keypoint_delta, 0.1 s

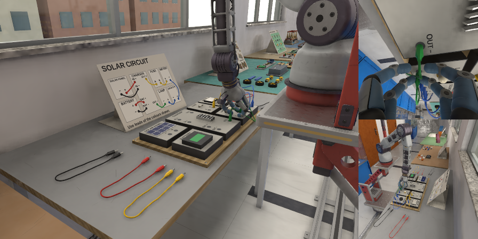R 246 388 1033, 32 91 27, -72 4 70, 22, tips 18 -20 131, 18 18 128, -18 10 144, -18 -13 145. Base. Camera 451, 0 37 93, 100 1 0

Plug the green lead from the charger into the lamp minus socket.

R500502501503500497496500503t500499500i500499500m500492497r499508497
